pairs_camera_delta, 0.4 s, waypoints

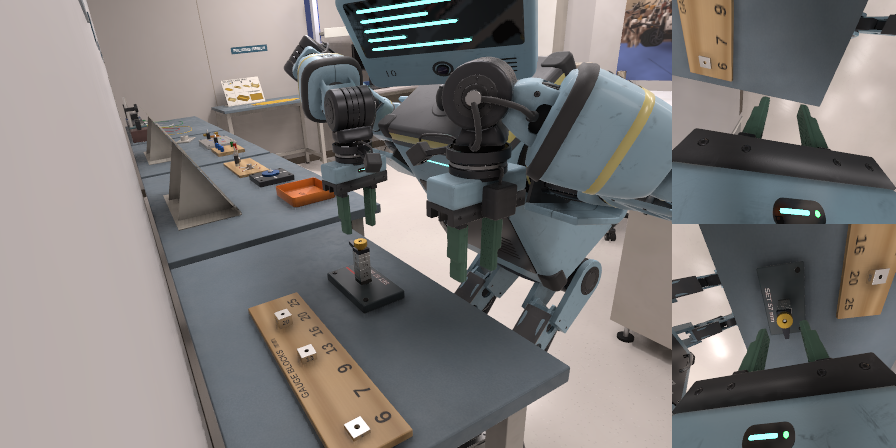R 42 -2 782, 10 92 38, -83 29 -47, 44. L 173 51 527, 9 92 38, 89 -25 39, 40. Base. Camera 439, -10 -92 -38

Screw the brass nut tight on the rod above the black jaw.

R: position x=-13 y=-68 z=+33 rotation rx=+0.1 ry=+0.0 rz=+0.0 | L: position x=+0 y=+0 z=+0 | base forward=+0 left=+0 turn_left=+0.0
